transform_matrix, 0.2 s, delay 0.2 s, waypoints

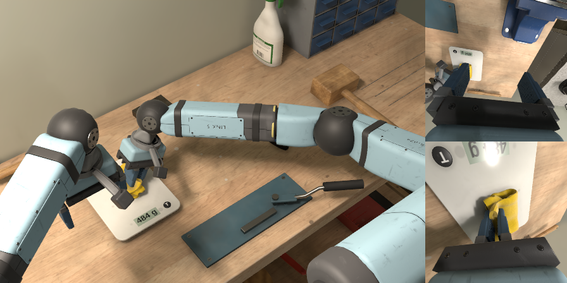R 757 105 47, 1 43 -90, 1 90 43, 9. L 568 267 273, 0 0 -100, 0 100 0, 94. Camera -45 441 1035, 57 -40 -72, -60 -80 -2
right matrix: -1.000 0.011 0.007 0.757 0.013 0.901 0.434 0.105 -0.002 0.434 -0.901 0.047; gripper: 0.009
left matrix: -1.000 0.000 0.001 0.568 0.000 1.000 0.000 0.267 -0.001 0.000 -1.000 0.273; gripper: 0.094

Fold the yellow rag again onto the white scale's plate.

right matrix: -1.000 0.018 0.001 0.758 0.017 0.904 0.428 0.101 0.006 0.428 -0.904 0.041; gripper: 0.000
left matrix: -1.000 -0.001 -0.001 0.568 -0.001 1.000 0.000 0.267 0.001 0.000 -1.000 0.272
